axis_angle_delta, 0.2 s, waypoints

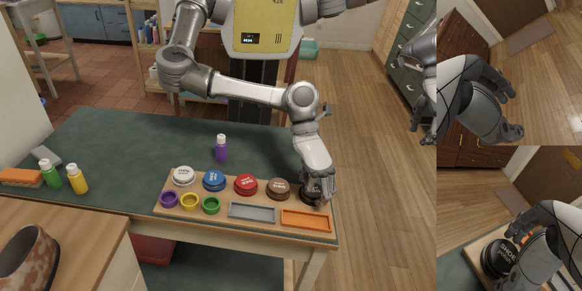R 699 94 841, 2 1 -100, 95 30 2, 66, tips 12 9 134, 26 92 136, 7 92 135, -11 43 71. L 565 401 922, 0 0 -100, -100 -9 0, 42, tips 14 -21 134, 25 -80 135, 7 -80 135, -12 -81 131. Base. Camera 1193 -137 1376, -78 -2 -63, -2 100 0

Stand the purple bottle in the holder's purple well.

right position: -0.1 -0.1 1.0; rotation: -0.03 -0.57 0.82 0.3; gripper: 6.7; thumb: 0.0 0.0 0.0; index: 0.0 0.0 0.0; middle: 0.0 0.0 0.0; ring: 0.0 0.0 0.0
left position: 0.0 0.0 0.0; rotation: 0.93 -0.36 0.08 0.2; gripper: 4.3; thumb: 0.0 0.0 0.0; index: 0.0 0.1 0.0; middle: 0.0 0.0 0.0; ring: 0.0 -0.1 0.0
base: 0.1 0.0 0.0
